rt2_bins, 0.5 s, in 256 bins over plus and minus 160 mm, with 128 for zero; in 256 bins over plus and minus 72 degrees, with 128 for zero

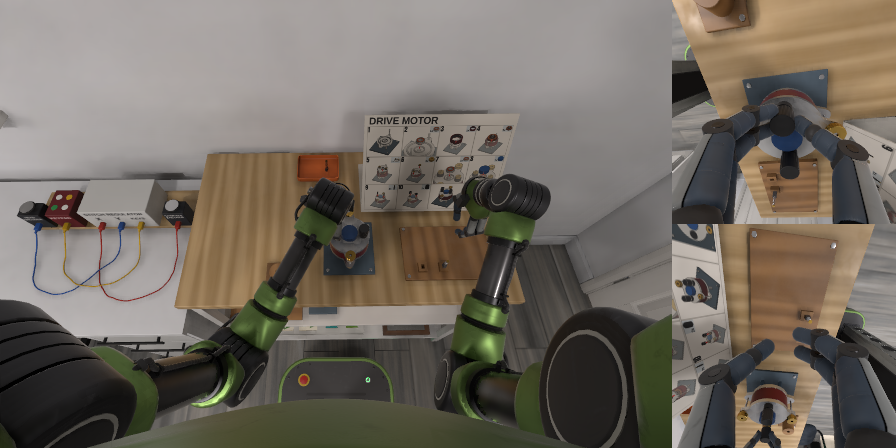R 477 -313 1042, 0 0 -100, -98 -22 0, 20, tips 0 -19 145, 12 18 146, -12 18 147. L 489 1 995, -4 2 -100, 98 -20 -4, 15, tips 0 18 145, 12 -14 145, -12 -15 145. Base. Head 0 62. Camera 97 -1 1756, 47 0 -88, 0 -100 0

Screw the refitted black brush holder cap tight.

0 128 128 128 128 128 128 214 128 128 128 128 128 128 128 128 128 128 128 129 128 128 128 202 128 154 138 128 104 138 128 104 138 128 128 128 128 128
